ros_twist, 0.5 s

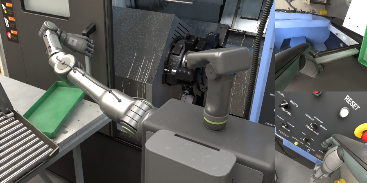R 337 -369 1289, 0 0 -100, 100 0 0, 114, tips 18 -13 147, 25 124 148, 5 125 149, -15 125 145, -33 123 122. L 504 861 1178, 80 8 -60, -6 100 6, 0, tips 19 -52 144, 25 -76 150, 5 -56 146, -15 -61 145, -32 -68 130. Camera -669 -224 1754, 75 49 -45, 55 -84 0

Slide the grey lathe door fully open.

right_twist: {linear: {x: 0.000, y: 0.000, z: 0.000}, angular: {x: 0.00, y: 0.00, z: 0.00}}
right_gripper: {position: 0.114}
right_thumb: {thumb_x: 0.000, thumb_y: 0.000, thumb_z: 0.000}
right_index: {index_x: 0.000, index_y: 0.000, index_z: 0.000}
right_middle: {middle_x: 0.000, middle_y: 0.000, middle_z: 0.000}
right_ring: {ring_x: 0.000, ring_y: 0.000, ring_z: 0.000}
right_little: {little_x: 0.000, little_y: 0.000, little_z: 0.000}
left_twist: {linear: {x: 0.001, y: 0.021, z: 0.000}, angular: {x: 0.01, y: 0.01, z: 0.06}}
left_gripper: {position: 0.000}
left_thumb: {thumb_x: 0.000, thumb_y: 0.000, thumb_z: 0.000}
left_index: {index_x: 0.000, index_y: 0.000, index_z: 0.000}
left_middle: {middle_x: 0.000, middle_y: 0.000, middle_z: 0.000}
left_ring: {ring_x: 0.000, ring_y: 0.000, ring_z: 0.000}
left_little: {little_x: 0.000, little_y: 0.000, little_z: 0.000}
